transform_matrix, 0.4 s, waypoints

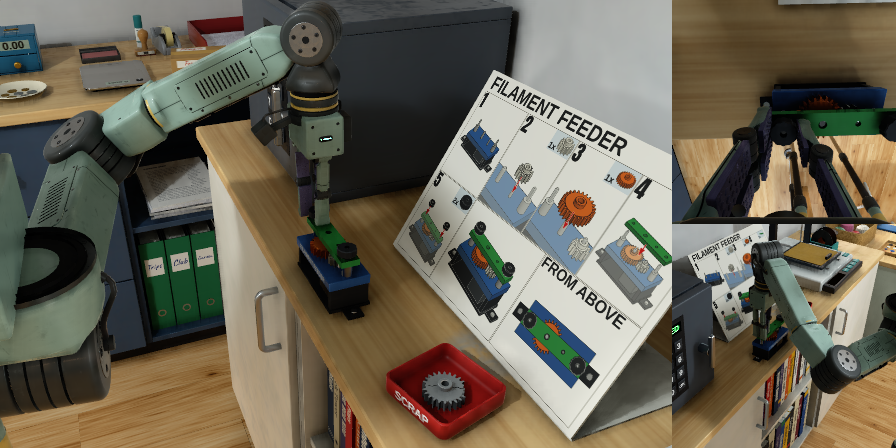R 577 226 958, 1 -1 -100, 3 -100 1, 23. Base. Camera 340 -564 1405, 27 82 -50, 95 -32 0
matrix: 0.999 0.032 0.010 0.577 0.032 -0.999 -0.013 0.226 0.009 0.013 -1.000 0.958; gripper: 0.023
base: 0.000 0.000 0.000

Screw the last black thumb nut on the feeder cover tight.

gripper: 0.037
